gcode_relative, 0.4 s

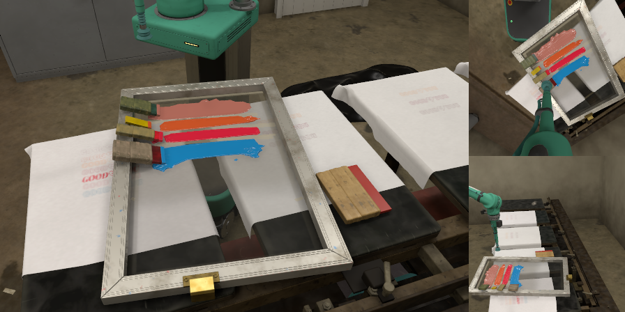R 510 215 266, 2 1 -100, -20 98 0, 40. Camera 1114 732 636, -66 -33 -68, -45 89 0

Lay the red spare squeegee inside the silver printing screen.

G91 G1 X-9.3 Y81.0 Z-14.2 A0.2 B-0.5 C5.3 S40.0
